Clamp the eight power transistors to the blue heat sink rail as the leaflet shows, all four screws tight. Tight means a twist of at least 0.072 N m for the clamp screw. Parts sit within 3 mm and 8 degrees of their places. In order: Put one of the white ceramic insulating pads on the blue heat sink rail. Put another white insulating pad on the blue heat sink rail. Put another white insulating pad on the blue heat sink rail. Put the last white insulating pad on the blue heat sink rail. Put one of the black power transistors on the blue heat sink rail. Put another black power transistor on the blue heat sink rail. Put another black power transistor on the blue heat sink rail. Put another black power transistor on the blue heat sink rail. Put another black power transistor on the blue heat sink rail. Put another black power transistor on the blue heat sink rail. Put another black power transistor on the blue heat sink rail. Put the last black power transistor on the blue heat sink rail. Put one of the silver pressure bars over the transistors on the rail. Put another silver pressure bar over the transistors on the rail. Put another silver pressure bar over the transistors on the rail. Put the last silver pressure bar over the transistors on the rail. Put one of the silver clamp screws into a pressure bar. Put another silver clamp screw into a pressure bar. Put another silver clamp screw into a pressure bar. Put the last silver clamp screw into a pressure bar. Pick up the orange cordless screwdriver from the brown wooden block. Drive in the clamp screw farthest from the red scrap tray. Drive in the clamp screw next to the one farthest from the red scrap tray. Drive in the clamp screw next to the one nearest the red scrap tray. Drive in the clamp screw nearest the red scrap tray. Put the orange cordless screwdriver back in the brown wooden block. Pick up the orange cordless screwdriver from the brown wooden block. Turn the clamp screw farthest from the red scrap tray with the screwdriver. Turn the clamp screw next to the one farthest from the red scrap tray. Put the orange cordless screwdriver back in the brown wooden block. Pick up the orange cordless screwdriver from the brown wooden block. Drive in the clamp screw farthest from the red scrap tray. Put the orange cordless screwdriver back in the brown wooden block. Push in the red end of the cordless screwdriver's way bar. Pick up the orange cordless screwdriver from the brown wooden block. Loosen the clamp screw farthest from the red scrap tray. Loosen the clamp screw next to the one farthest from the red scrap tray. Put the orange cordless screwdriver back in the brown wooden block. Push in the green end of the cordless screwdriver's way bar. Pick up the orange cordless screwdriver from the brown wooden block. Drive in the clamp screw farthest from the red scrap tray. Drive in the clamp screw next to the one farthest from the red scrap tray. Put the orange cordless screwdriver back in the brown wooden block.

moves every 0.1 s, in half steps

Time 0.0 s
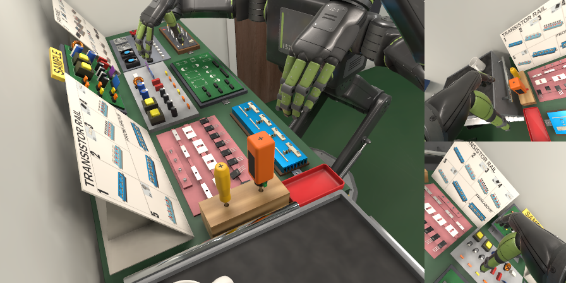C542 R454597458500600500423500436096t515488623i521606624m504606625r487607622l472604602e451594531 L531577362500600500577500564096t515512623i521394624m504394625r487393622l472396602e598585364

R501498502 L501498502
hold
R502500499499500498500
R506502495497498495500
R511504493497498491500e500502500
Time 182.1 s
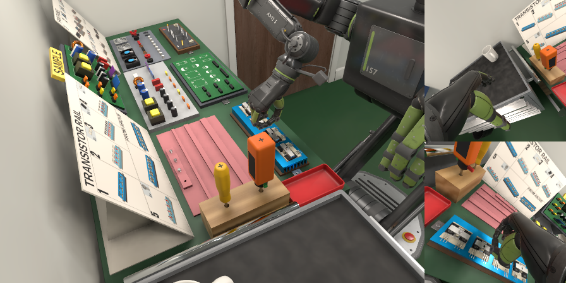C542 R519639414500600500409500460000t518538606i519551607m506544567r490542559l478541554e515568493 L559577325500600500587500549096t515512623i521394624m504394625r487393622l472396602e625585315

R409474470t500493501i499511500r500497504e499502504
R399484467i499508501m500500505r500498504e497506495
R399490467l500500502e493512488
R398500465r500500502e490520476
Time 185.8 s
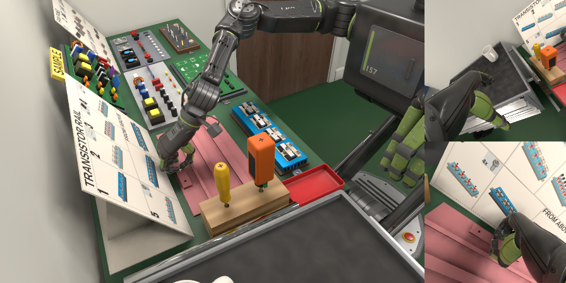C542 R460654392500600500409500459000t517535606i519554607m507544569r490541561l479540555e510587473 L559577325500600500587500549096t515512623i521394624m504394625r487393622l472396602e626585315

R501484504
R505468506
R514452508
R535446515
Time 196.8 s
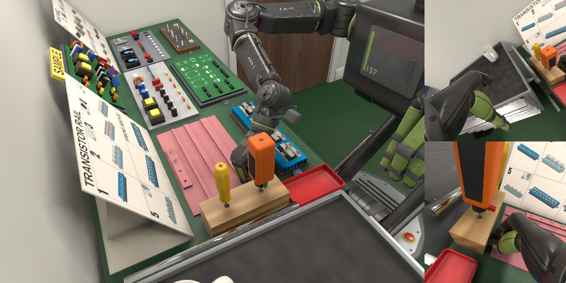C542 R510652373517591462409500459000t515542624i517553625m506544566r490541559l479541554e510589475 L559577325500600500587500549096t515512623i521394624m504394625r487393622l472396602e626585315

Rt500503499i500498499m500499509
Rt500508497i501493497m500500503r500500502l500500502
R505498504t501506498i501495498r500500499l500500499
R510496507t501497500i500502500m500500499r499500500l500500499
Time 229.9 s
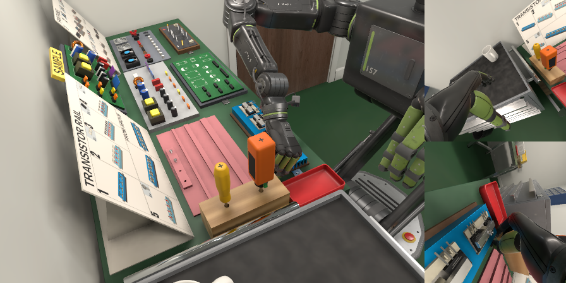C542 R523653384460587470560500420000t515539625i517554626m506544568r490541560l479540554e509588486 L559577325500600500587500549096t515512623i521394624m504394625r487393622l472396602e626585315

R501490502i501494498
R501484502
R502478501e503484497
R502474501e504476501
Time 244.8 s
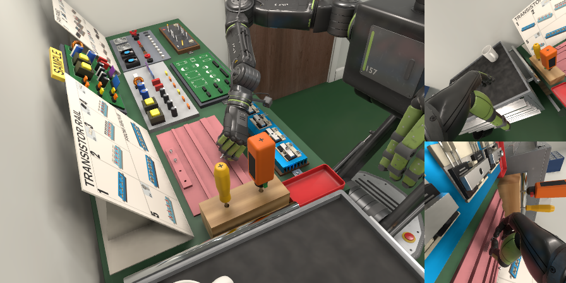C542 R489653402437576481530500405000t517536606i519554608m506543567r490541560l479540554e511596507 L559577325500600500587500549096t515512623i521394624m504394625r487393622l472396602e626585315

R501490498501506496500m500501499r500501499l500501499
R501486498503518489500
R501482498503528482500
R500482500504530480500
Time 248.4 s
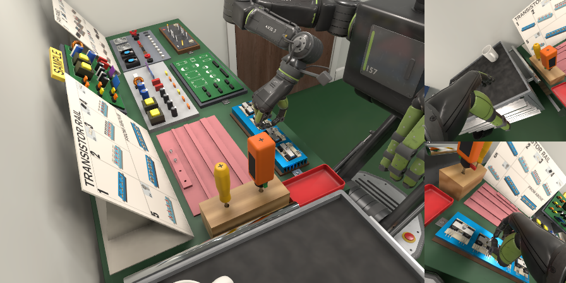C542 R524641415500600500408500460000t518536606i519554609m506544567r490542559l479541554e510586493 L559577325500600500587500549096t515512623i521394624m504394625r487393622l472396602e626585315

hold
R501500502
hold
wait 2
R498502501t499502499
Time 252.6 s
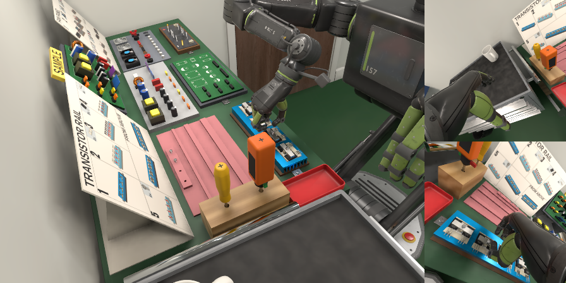C542 R522641415500600500408500460007t518531607i518563608m506543574r490540566l478540559e510587493 L559577325500600500587500549096t515512623i521394624m504394625r487393622l472396602e626585315

R439468486e504490516
R419476478e503494511
R406484478
R404490479499500502500
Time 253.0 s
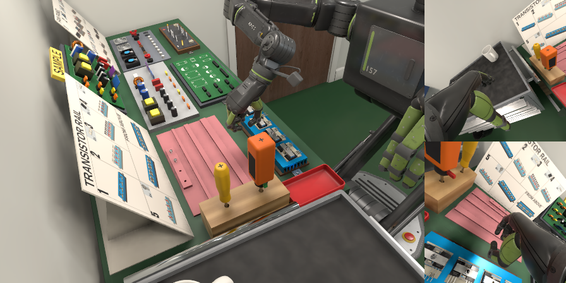C542 R501637410501600500408501460007t518531607i518563608m506543574r490540566l479539559e510586496 L559577325500600500587500549096t515512623i521394624m504394625r487393622l472396602e625585315

R407496484
R408500485
R407500484
R403500481e497504476
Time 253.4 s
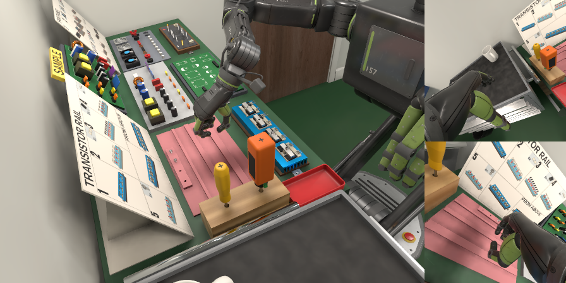C542 R483637407501600500409501460007t518531607i518563608m506543574r490540566l479539559e510588495 L559577325500600500587500549096t515512623i521394624m504394625r487393622l472396602e626585315

R405506482e497504474
R409512483
R413524484
R419532484
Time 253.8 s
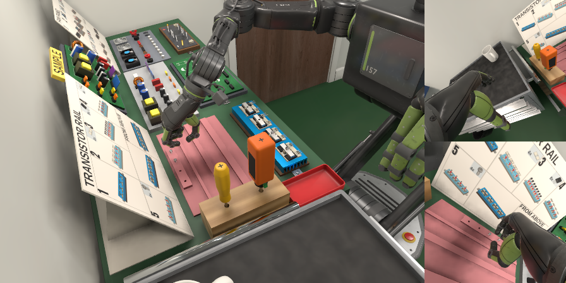C542 R463641403501600500409501460007t518531607i518563608m506543574r490540566l479539559e509590488 L559577325500600500587500549096t515512623i521394624m504394625r487393622l472396602e626585315

R445540490
R471540493
R488526498
hold
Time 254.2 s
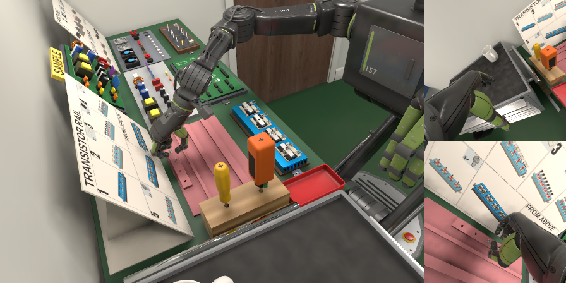C542 R456648402500600500409500460007t518531607i518563608m506543574r490540566l479539559e509595483 L559577325500600500587500549096t515512623i521394624m504394625r487393622l472396602e626585315

hold
R502498501
R502500501
R502510501
R499522502
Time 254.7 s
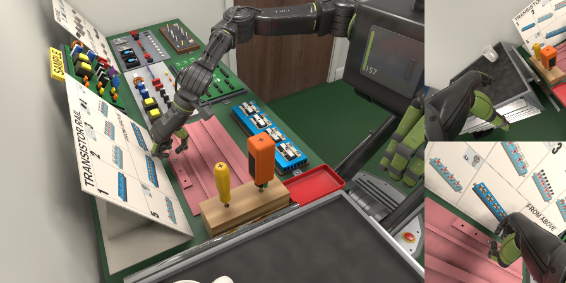C542 R456649401500600500409500460007t518531607i518563608m506543574r490540566l479539559e508596483 L559577325500600500587500549096t515512623i521394624m504394625r487393622l472396602e626585315

R499524502
R500520500
hold
hold
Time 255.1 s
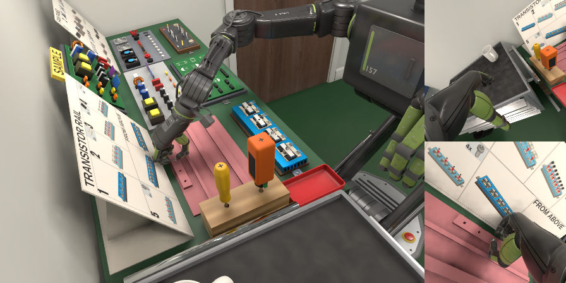C542 R456654401500600500409500460007t518531607i518563608m506543574r490540566l479539559e508598482 L559577325500600500587500549096t515512623i521394624m504394625r487393622l472396602e626585315

hold
R501498502
Rt500505500i500495500
hold
Ri500495500
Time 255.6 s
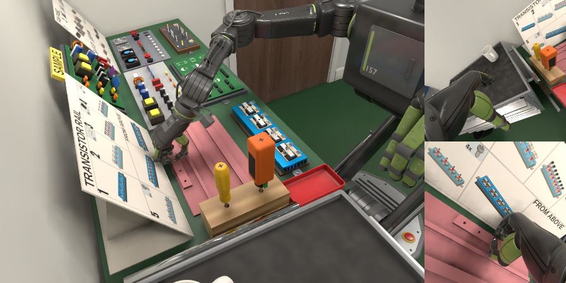C542 R456654401500600500409500460002t518535607i518559608m506543574r490540566l479539559e508598482 L559577325500600500587500549096t515512623i521394624m504394625r487393622l472396602e626585315

Ri501495500
Rt500497500i501495500
Ri501495500
Rt500500499i500499499
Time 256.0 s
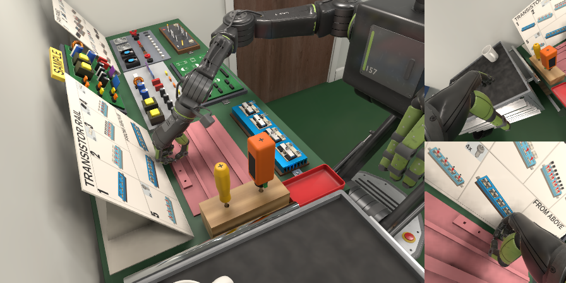C542 R456654401500600500408500460000t518533607i519554608m506543574r490540566l479539559e508598482 L559577325500600500587500549096t515512623i521394624m504394625r487393622l472396602e626585315

Rt500504498i500498498m500500498r500501498l500501498
Rt500505498i500498498m500500497r500500497
Rm500500497r500500497l501500497
Rm500500497r500500497l500500498
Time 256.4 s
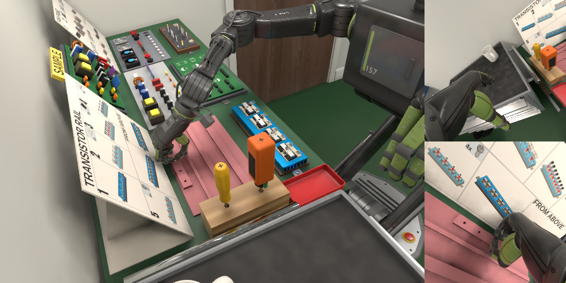C542 R456654401500600500408500460000t517535606i519554608m506544571r490540563l479540557e508598482 L559577325500600500587500549096t515512623i521394624m504394625r487393622l472396602e626585315

Rm500500497r500500497l500500498
Rm500500497l500501498
R501496502e501492498
R501486502m500500498r500501498l500501498
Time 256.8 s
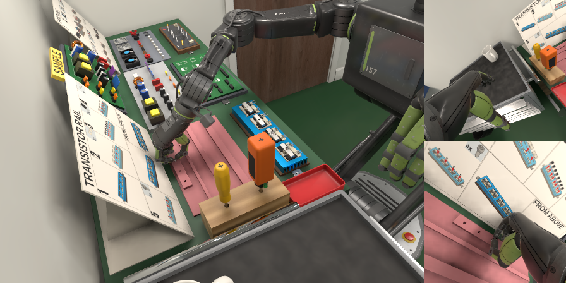C542 R456654401500600500408500460000t517535606i519554608m507544568r490540561l479540555e508598482 L559577325500600500587500549096t515512623i521394624m504394625r487393622l472396602e626585315

R503474503
R510462509
R521452515
R543448523
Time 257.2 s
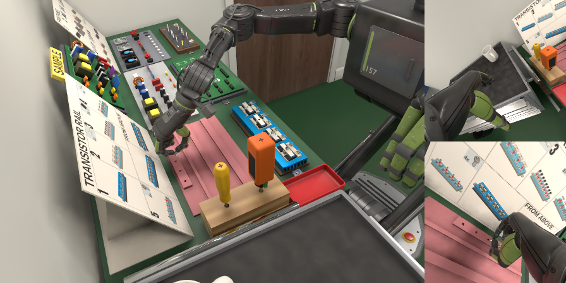C542 R458646403500600500408500460000t517535606i519554608m507544567r490541559l478541553e509594485 L559577325500600500587500549096t515512623i521394624m504394625r487393622l472396602e626585315

R565450532
R579462543e505476558
R584474548e508476557
R587482545
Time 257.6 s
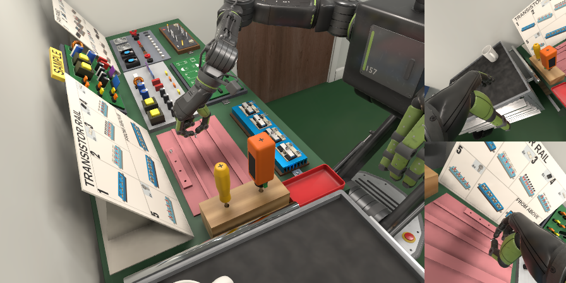C542 R474638411499600500408499460000t517535606i519554608m507544566r490541559l478541553e510589498 L559576325500600500587500549096t515512623i521394624m504394625r487393622l472396602e626585315

R590486542
R590492542
R592500542
R591504544e510494535
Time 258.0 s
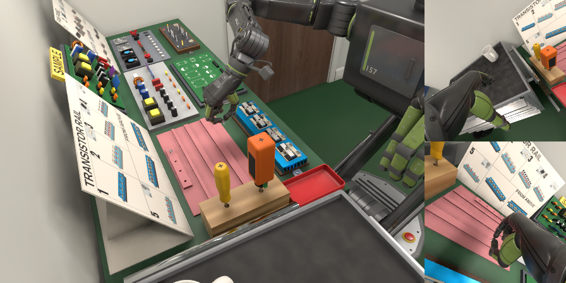C542 R494636420499600500408499460000t517535606i519554608m507544566r490541559l478541553e512588507 L559577325500600500587500549096t515512623i521394624m504394625r487393622l472396602e626585315

R589506546e510492535
R585512543
R580518539
R560526529
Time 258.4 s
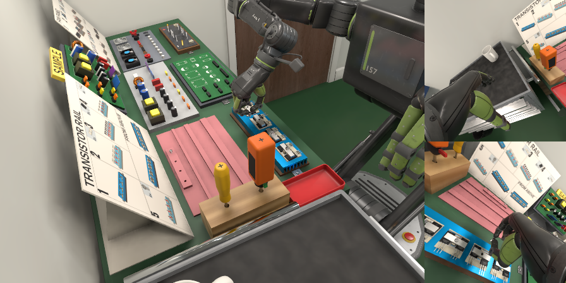C542 R514640430499600499408499460000t517535606i519554608m507544566r490541559l478541553e514589514 L559577325500600500587500549096t515512623i521394624m504394625r487393622l472396602e626585315

R538528518
R517518507
hold
hold
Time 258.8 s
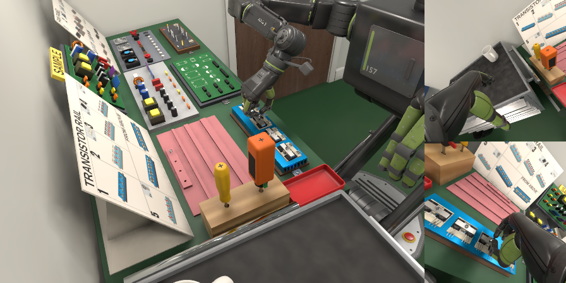C542 R517643431500600500408500460000t517535606i519554608m507544566r490541559l478541553e514590514 L559577325500600500587500549096t515512623i521394624m504394625r487393622l472396602e626585315

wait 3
R502498501
hold
hold
R501500502
R501502502
R501502502
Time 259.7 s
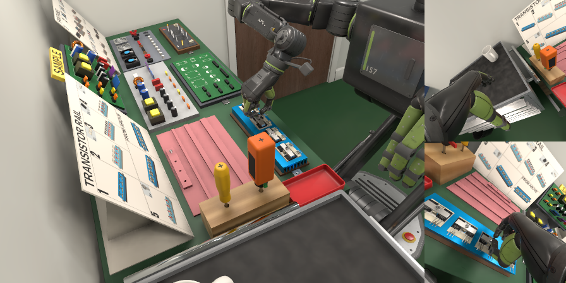C542 R517643431500600500408500460000t517535606i519554608m507544566r490541559l478541553e514590513 L559577325500600500587500549096t515512623i521394624m504394625r487393622l472396602e626585315

R501502502
hold
hold
hold
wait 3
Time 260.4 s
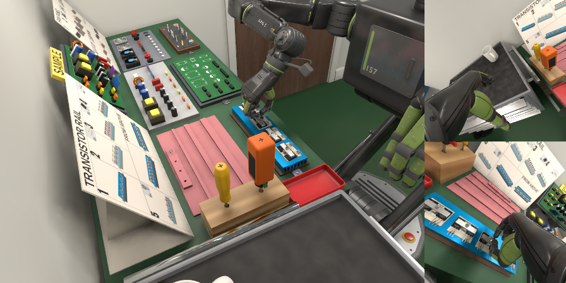C542 R517644431500600500408500460000t517535606i519554608m507544566r490541559l478541553e514590514 L559577325500600500587500549096t515512623i521394624m504394625r487393622l472396602e626585315

R501504502
R501510502
hold
hold
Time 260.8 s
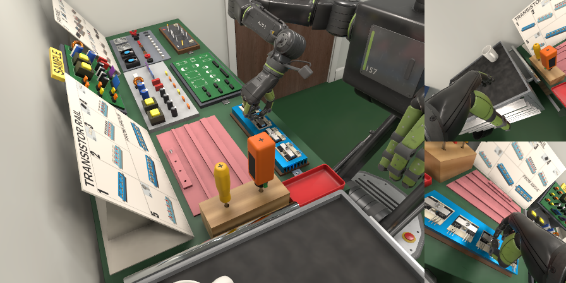C542 R517645431500600500408500460000t517535606i519554608m507544566r490541559l478541553e514591514 L559577325500600500587500549096t515512623i521394624m504394625r487393622l472396602e626585315

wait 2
R501500502
R501502502
R501504502
R501504502
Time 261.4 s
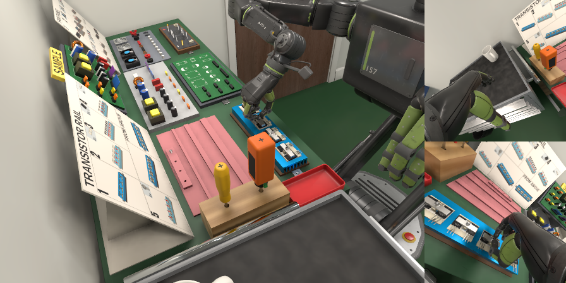C542 R517646431500600500408500460000t517535606i519554608m507544566r490541559l478541553e514592514 L559577325500600500587500549096t515512623i521394624m504394625r487393622l472396602e626585315

R501504502
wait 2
Rt500502499r500501500
Rt500501500i500499500r500501500
R502502501t500499500i500501500r500499500
Rt500496501i500503500r500499500
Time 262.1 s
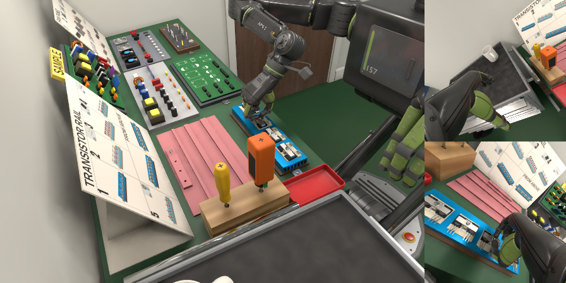C542 R517647432500600500408500460000t517535606i519554607m507544566r490541559l478541553e513592514 L559577325500600500587500549096t515512623i521394624m504394625r487393622l472396602e626585315

Rt500494501i499506500
Ri499508500m500500502r500500502l500500502
Rt500500499r500500504l500500503
Rm500500506l501498505
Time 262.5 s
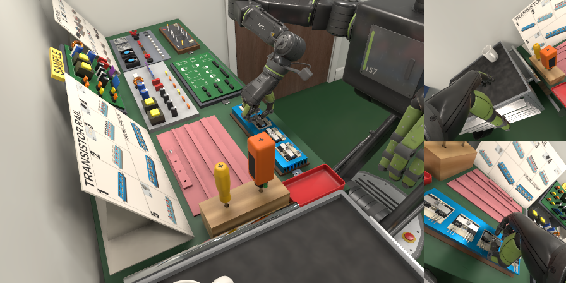C542 R517647431500600500408500460008t517529607i518562607m507544568r490541561l478541555e513592514 L559577325500600500587500549096t515512623i521394624m504394625r487393622l472396602e626585315

Rm500500506r499501503l501498503
R502496501t500501500r500500502l500499503
R502492501r500500502
R502486501l500500501
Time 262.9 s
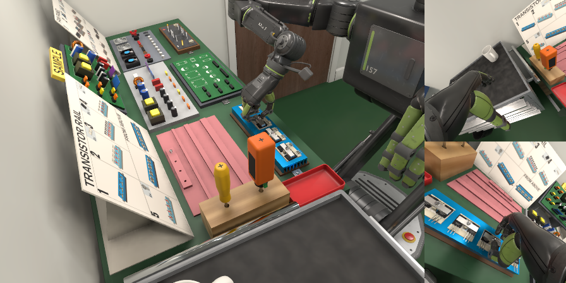C542 R517647431500600500408500460007t517531606i518563607m507543574r490541564l478539559e513592514 L559577325500600500587500549096t515512623i521394624m504394625r487393622l472396602e626585315

R498480499r500500502
R480472496
R457464491e505478510
R429464480
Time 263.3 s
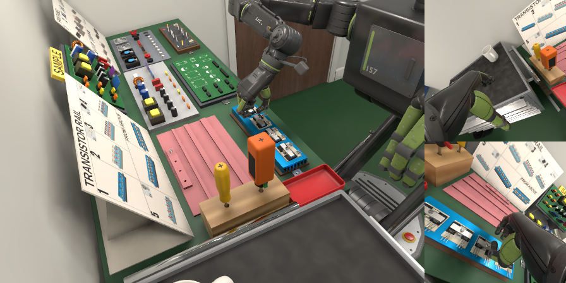C542 R513641430500600500409500460007t517531606i518563607m507544574r490541566l478539559e514589514 L559577325500600500587500549096t515512623i521394624m504394625r487393622l472396602e626585315

R408470472
R399480469
R395490473
R396496477e492502477
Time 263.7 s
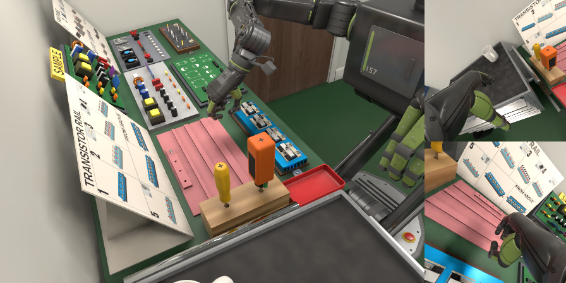C542 R488637423501600500408501460007t517531606i518563607m507544574r490541566l478539559e513588510 L559577325500600500587500549096t515512623i521394624m504394625r487393622l472396602e625585315

R395498481e492500472
R393506482e490506465
R393516482e489514461
R396526485e489516455
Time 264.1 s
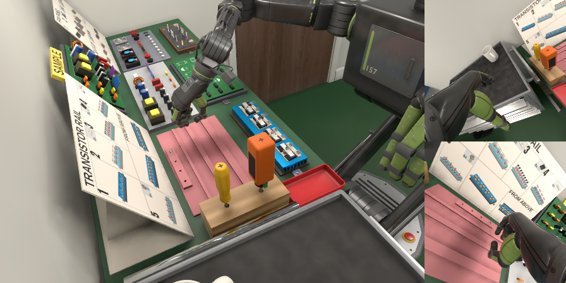C542 R467638419501600500409501460007t517531606i518563607m507544574r490541566l478539559e511590504 L559577325500600500587500549096t515512623i521394624m504394625r487393622l472396602e626585315

R404534486
R433540488
R463540491
R485526495
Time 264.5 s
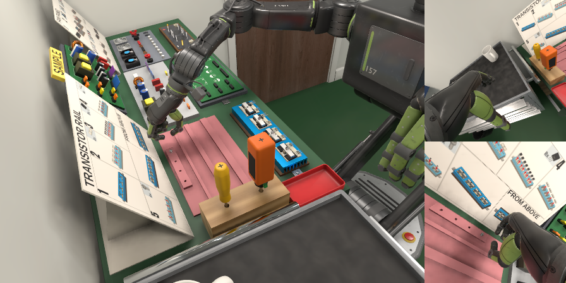C542 R451647417501600500409501460007t517531606i518563607m507544574r490541566l478539559e509594495 L559577325500600500587500549096t515512623i521394624m504394625r487393622l472396602e626585315

R498508499
hold
hold
R503494489
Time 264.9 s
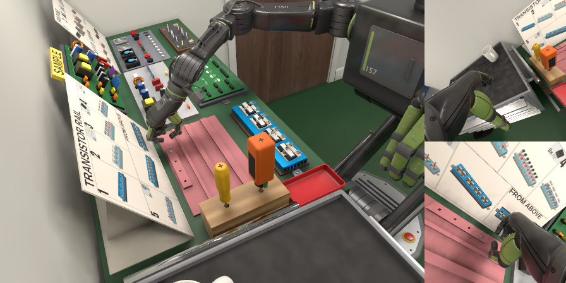C542 R451648417500600500409500460007t517531606i518563607m507544574r490541566l478539559e509595495 L559577325500600500587500549096t515512623i521394624m504394625r487393622l472396602e626585315

R508492475
R508498473
R508508480
R505508489
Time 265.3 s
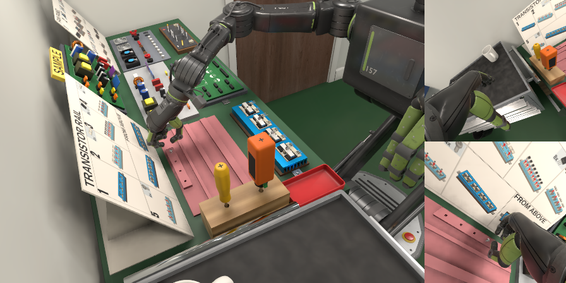C542 R452648411500600500408500460007t517531606i518563607m507544574r490541566l478539559e509595491 L559577325500600500587500549096t515512623i521394624m504394625r487393622l472396602e626585315

hold
hold
hold
R501510502
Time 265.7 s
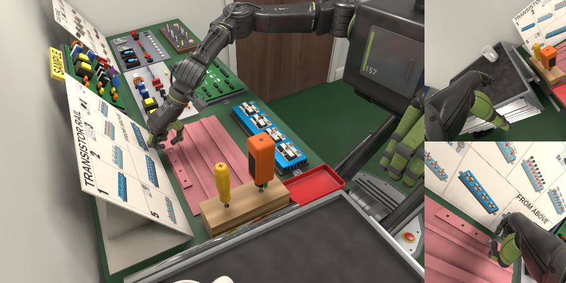C542 R452650411500600500409500460007t517531606i518563607m507544574r490541566l478539559e508596490 L559577325500600500587500549096t515512623i521394624m504394625r487393622l472396602e626585315

R500522500
R500524500
R500518500
hold
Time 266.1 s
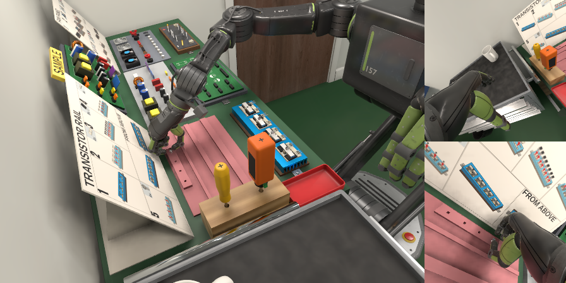C542 R452654410500600500408500460007t517531606i518563607m507544574r490541566l478539559e508598490 L559577325500600500587500549096t515512623i521394624m504394625r487393622l472396602e626585315

hold
hold
Rt500505500i500496500
hold
Ri500496500
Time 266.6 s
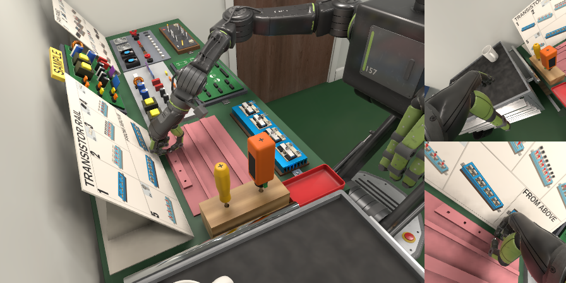C542 R452654410500600500408500460001t517535606i518560608m507544574r490541566l478539559e508598490 L559577325500600500587500549096t515512623i521394624m504394625r487393622l472396602e626585315

Ri500495500
Rt500496500
Ri500495500
Ri500495500
